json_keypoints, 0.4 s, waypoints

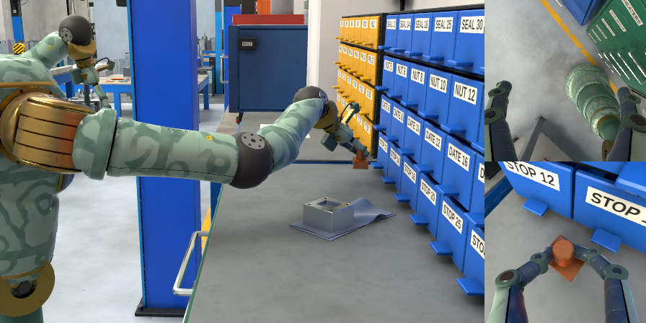R 642 -234 67, 74 -17 -65, -22 -98 0, 10, tips 0 -12 95, 0 10 96. L 299 222 143, 25 5 -97, 1 -100 -5, 83, tips 0 50 96, 0 -49 97. Camera -250 -854 324, 65 72 -25, 74 -67 0
{"right": {"points": [552.8, -214.2, 144.0, 645.5, -219.6, 66.5, 638.8, -249.3, 66.6], "thumb": [0.0, -11.8, 95.5], "index": [0.0, 9.6, 96.2]}, "left": {"points": [269.2, 215.9, 258.7, 299.6, 170.2, 140.2, 299.0, 273.3, 145.2], "thumb": [0.0, 49.7, 96.4], "index": [0.0, -49.3, 96.7]}}

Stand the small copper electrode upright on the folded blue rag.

{"right": {"points": [442.2, -280.2, 147.2, 525.9, -318.9, 69.7, 515.6, -336.1, 69.8], "thumb": [0.0, 9.8, 82.2], "index": [0.0, -20.9, 72.8]}, "left": {"points": [268.9, 215.0, 258.9, 299.3, 169.3, 140.3, 298.7, 272.4, 145.4]}}
